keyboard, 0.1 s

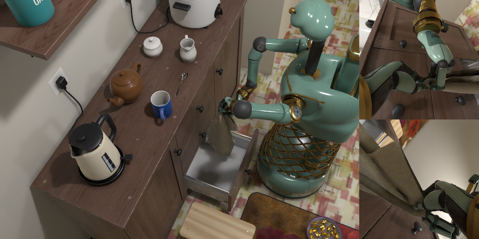R 65 1483 992, -97 14 -21, 21 0 -98, 0, tips 9 37 105, 18 41 105, 4 47 101. L 58 1454 987, -55 84 0, 18 12 -98, 0, tips 12 -35 105, 18 -42 105, 4 -38 105. Camera 2068, -8 84 54, 100 10 0

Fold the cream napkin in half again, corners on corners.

L> thumb 0 5 2 index 1 -5 2 middle 0 -5 1
